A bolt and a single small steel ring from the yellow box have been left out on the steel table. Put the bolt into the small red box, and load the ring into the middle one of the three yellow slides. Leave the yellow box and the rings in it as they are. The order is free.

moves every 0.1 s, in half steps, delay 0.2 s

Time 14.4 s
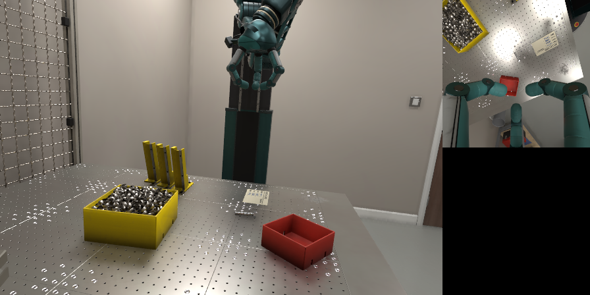C510 R520495429500600500595500531033t500475636i522512636m479512636e533465494

R500528500e501530498
R500534500e500536500
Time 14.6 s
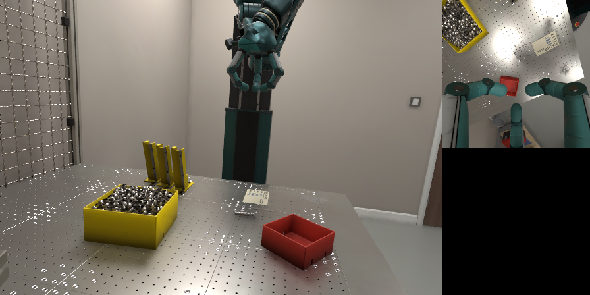C510 R520498429500600500595500531033t500475636i522512636m479512636e533468494

R500544500e500540500
R500550500e499544502
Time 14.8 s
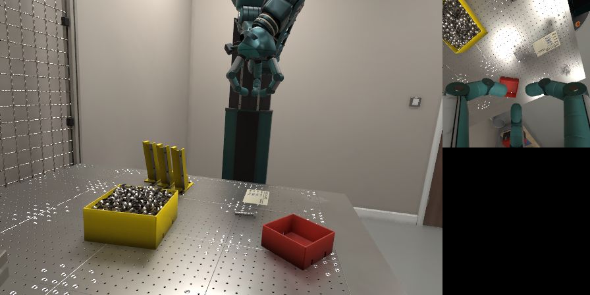C510 R520501429500600500595500530033t500475636i522512636m479512636e533472494

R500550500e499546502
R500546500e500544500
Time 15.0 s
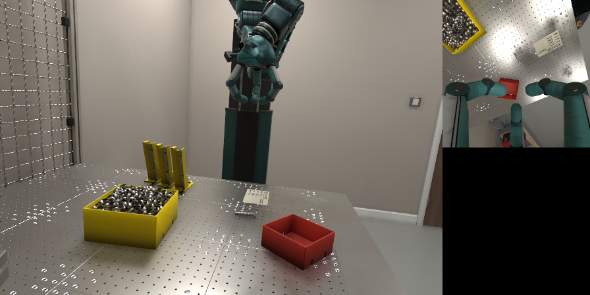C510 R520505429500600500595500531033t500475636i522512636m479512636e533474494

R500542500e500542500
R500542500e500542500
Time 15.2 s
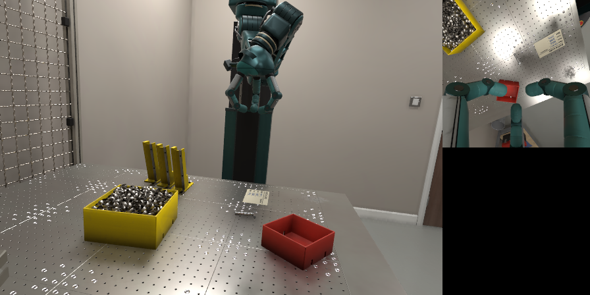C510 R520512429500600500595500531033t500475636i522512636m479512636e533481495

R499542502e500542500
R499538502e500540500
